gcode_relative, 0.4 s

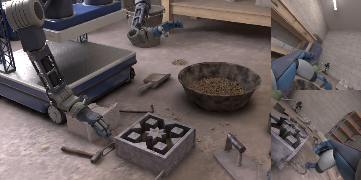R 626 -357 130, 42 13 -90, 91 -6 42, 39, tips 13 14 104, 18 66 105, 3 66 105, -10 67 102. L 547 271 347, 96 -29 4, -25 -88 -41, 81, tips 13 10 103, 18 -89 104, 3 -89 105, -11 -90 102. Camera 1356 -1100 830, -54 71 -45, 80 59 -4

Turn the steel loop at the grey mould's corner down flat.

T1 G91 G1 X17.5 Y-0.8 Z-36.0 A0.0 B0.0 C0.0 S39.5
T2 G91 G1 X0.1 Y-0.2 Z0.0
